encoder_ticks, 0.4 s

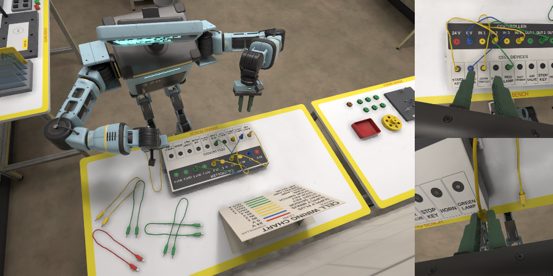R joints 121 39 -90 109 -73 86 -100, 430 -127 119, -24 16 -96, -19 -98 -11, 12. L joints 140 65 -83 122 -84 87 -141, 474 266 282, 40 -15 -90, -35 -94 0, 28. Torso joints 379. Base. Camera 894 -157 1056, -40 24 -88, 41 91 7
3420,2492,1020,3291,1221,3031,908,12,3636,2783,1105,3440,1087,3037,448,28,379,0,0,2048

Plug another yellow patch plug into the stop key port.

3457,2465,1020,3367,1075,2993,952,0,3636,2783,1105,3440,1087,3037,448,28,379,0,0,2048
